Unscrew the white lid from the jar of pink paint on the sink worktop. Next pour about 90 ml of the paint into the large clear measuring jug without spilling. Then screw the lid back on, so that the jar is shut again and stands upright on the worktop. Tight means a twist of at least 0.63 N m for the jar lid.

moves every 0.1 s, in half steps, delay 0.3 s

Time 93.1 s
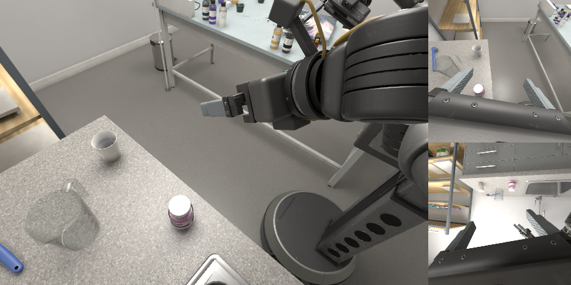C550 R579570416426545449565528429110e650547509 L513557324452563561583511554110e578548241

hold
L500500502
L497502506502502498500
L492508513505506497500e496500501
L485514520507508497500e496500501
L478520525509510495500e491500503
L473524532511512494500e483502503
L468532535515514492500e481504505
L462538537517514493500e479506505
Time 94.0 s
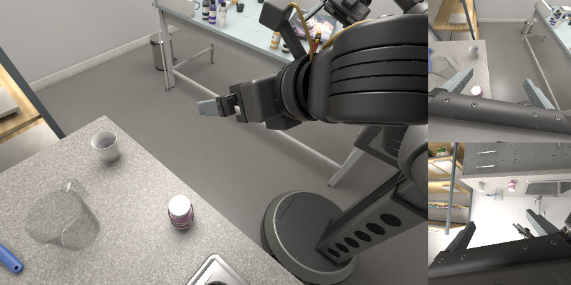C550 R579570416426545449565528429110e650547509 L511559328456562565586507551110e576548241

L456544534521514493500e479508505
L453552529523512494500e477508506
L450560521523508494500e477510504
L448568512525506496500e477512504
L447576500525502498500e479512505
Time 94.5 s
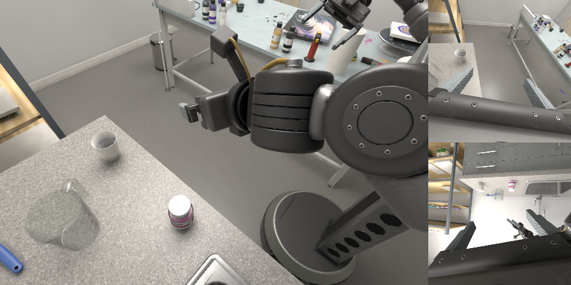C550 R579570416426545449565528429110e650547509 L501569337469554578591494540110e570549243

L450584486524498500500e479516505
L456590473520494503500e481512505
L464596458517492505500e483514503
L472598445513490506500e483516503
L484596437511488508500e488516502
